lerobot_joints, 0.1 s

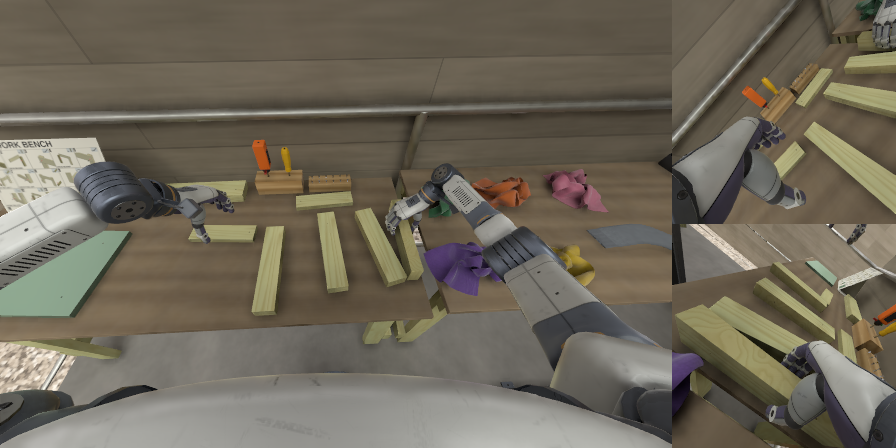R joints 55 24 -47 38 88 -88 -96, 599 -235 44, -9 0 -100, -16 99 2, 56, tips 15 10 124, 21 81 125, 4 80 125, -13 80 121, -28 78 110. L joints 38 76 -40 129 60 -65 35, 469 291 249, 0 0 -100, -97 26 0, 82, tips 15 2 124, 21 -95 126, 4 -95 126, -12 -96 122, -28 -96 106. Torso joints 739. Base. Head 0 52. Camera 125 0 684, 62 0 -79, 0 -100 0
{"right_j1.pos": 54.6, "right_j2.pos": 24.0, "right_j3.pos": -47.4, "right_j4.pos": 38.0, "right_j5.pos": 88.0, "right_j6.pos": -88.0, "right_j7.pos": -96.4, "right_grip.pos": 58, "right_thumb_x.pos": 14.9, "right_thumb_y.pos": 9.6, "right_thumb_z.pos": 124.2, "right_index_x.pos": 21.2, "right_index_y.pos": 81.3, "right_index_z.pos": 125.3, "right_middle_x.pos": 3.6, "right_middle_y.pos": 79.7, "right_middle_z.pos": 125.3, "right_ring_x.pos": -12.5, "right_ring_y.pos": 80.4, "right_ring_z.pos": 121.5, "right_little_x.pos": -28.5, "right_little_y.pos": 78.3, "right_little_z.pos": 109.8, "left_j1.pos": 37.9, "left_j2.pos": 76.0, "left_j3.pos": -40.0, "left_j4.pos": 128.6, "left_j5.pos": 60.1, "left_j6.pos": -64.7, "left_j7.pos": 35.4, "left_grip.pos": 86, "left_thumb_x.pos": 14.9, "left_thumb_y.pos": 1.8, "left_thumb_z.pos": 124.5, "left_index_x.pos": 20.7, "left_index_y.pos": -95.4, "left_index_z.pos": 125.5, "left_middle_x.pos": 4.2, "left_middle_y.pos": -95.3, "left_middle_z.pos": 125.6, "left_ring_x.pos": -12.3, "left_ring_y.pos": -95.8, "left_ring_z.pos": 121.7, "left_little_x.pos": -27.6, "left_little_y.pos": -96.1, "left_little_z.pos": 106.5, "t1.pos": 739.3, "forward.pos": 0.0, "left.pos": 0.0, "turn_left.pos": 0.0, "pan.pos": 0.0, "tilt.pos": 52.0}

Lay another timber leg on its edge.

{"right_j1.pos": 54.6, "right_j2.pos": 23.9, "right_j3.pos": -47.4, "right_j4.pos": 37.9, "right_j5.pos": 88.0, "right_j6.pos": -88.0, "right_j7.pos": -96.4, "right_grip.pos": 60, "right_thumb_x.pos": 15.0, "right_thumb_y.pos": 9.9, "right_thumb_z.pos": 124.6, "right_index_x.pos": 21.2, "right_index_y.pos": 82.5, "right_index_z.pos": 125.9, "right_middle_x.pos": 3.6, "right_middle_y.pos": 82.7, "right_middle_z.pos": 125.2, "right_ring_x.pos": -12.5, "right_ring_y.pos": 83.3, "right_ring_z.pos": 121.2, "right_little_x.pos": -27.6, "right_little_y.pos": 84.9, "right_little_z.pos": 109.0, "left_j1.pos": 37.9, "left_j2.pos": 76.0, "left_j3.pos": -40.0, "left_j4.pos": 128.6, "left_j5.pos": 60.1, "left_j6.pos": -64.7, "left_j7.pos": 35.4, "left_grip.pos": 86, "left_thumb_x.pos": 14.8, "left_thumb_y.pos": 2.0, "left_thumb_z.pos": 124.7, "left_index_x.pos": 20.7, "left_index_y.pos": -95.3, "left_index_z.pos": 125.5, "left_middle_x.pos": 4.3, "left_middle_y.pos": -96.3, "left_middle_z.pos": 125.6, "left_ring_x.pos": -12.2, "left_ring_y.pos": -95.9, "left_ring_z.pos": 121.7, "left_little_x.pos": -28.0, "left_little_y.pos": -96.5, "left_little_z.pos": 106.1, "t1.pos": 739.3, "forward.pos": 0.0, "left.pos": 0.1, "turn_left.pos": 0.0, "pan.pos": -0.2, "tilt.pos": 52.0}
